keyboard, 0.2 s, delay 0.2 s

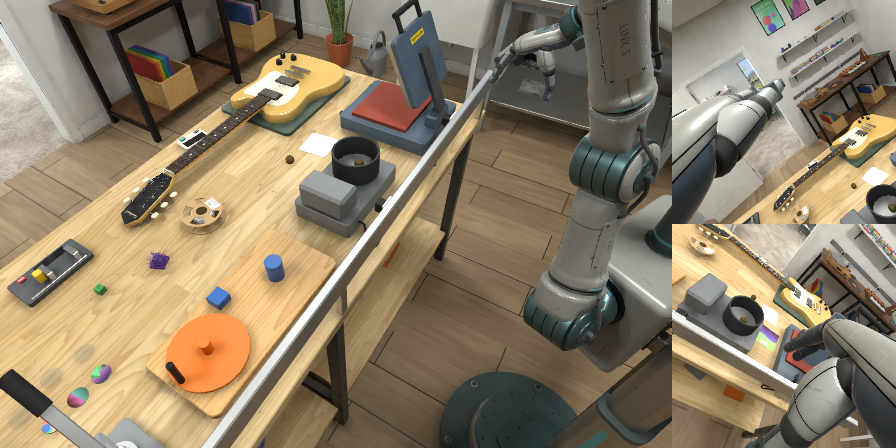R 359 504 807, 0 100 0, -78 0 63, 93, tips 15 -10 122, 24 103 119, 6 105 123, -8 32 79, -18 32 71. L 148 237 631, -19 87 45, 62 46 -64, 26, tips 55 -104 75, 27 -140 92, 5 -150 97, -17 -142 92, -40 -120 81. Camera 1782, -3 75 66, 100 4 0

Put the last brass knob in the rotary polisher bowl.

L> a58 f49 w35 k2 q2 l5 x1
